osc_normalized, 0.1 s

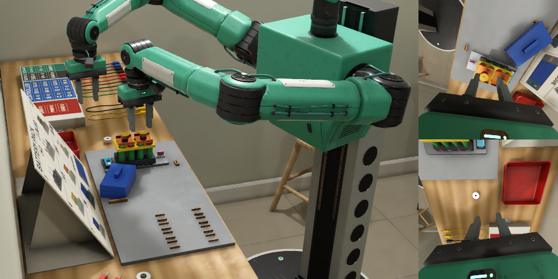R 547 -455 992, -1 1 -100, 99 -14 -1, 36. L 501 -226 985, -1 0 -100, 99 -12 -1, 39. Camera 1294 1138 1767, -53 -71 -46, -81 59 3

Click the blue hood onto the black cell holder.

[0.000, 0.000, 0.000, 0.000, 0.000, 0.000, 0.34, 0.065, 0.043, -0.006, 0.002, 0.002, -0.101, 0.35]
